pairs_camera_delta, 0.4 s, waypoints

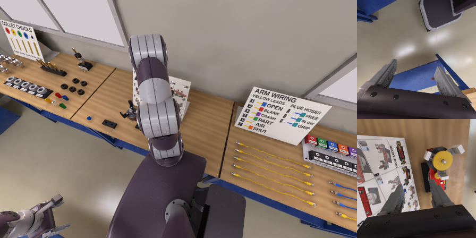R -111 -108 796, 0 49 87, -36 81 -46, 60. L -497 410 551, 0 49 87, 60 70 -39, 89. Base. Head -69 61. Camera 864, 0 -49 -87

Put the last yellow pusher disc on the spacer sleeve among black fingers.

R: position x=-1 y=+0 z=+1 | L: position x=-1 y=+0 z=+1 rotation rx=-0.1 ry=+0.1 rz=+0.0 | base forward=+89 left=-1 turn_left=+0.1
